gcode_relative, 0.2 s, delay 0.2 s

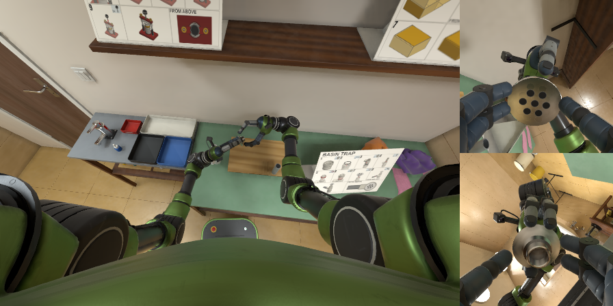R 511 -78 1118, -46 86 -22, -55 -47 -69, 50, tips 0 -34 145, 12 33 147, -12 33 147. L 495 -48 1114, 43 -89 15, -51 -11 86, 49, tips 0 32 145, 12 -33 146, -12 -34 146. Base. Camera 98 -2 1764, 46 -1 -89, -2 -100 0

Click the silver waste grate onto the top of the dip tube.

T1 G91 G1 X5.0 Y-10.5 Z0.8 A-0.2 B-0.5 C-0.2 S55.9
T2 G91 G1 X-3.0 Y11.0 Z-2.8 A2.0 B0.5 C-0.2 S34.1
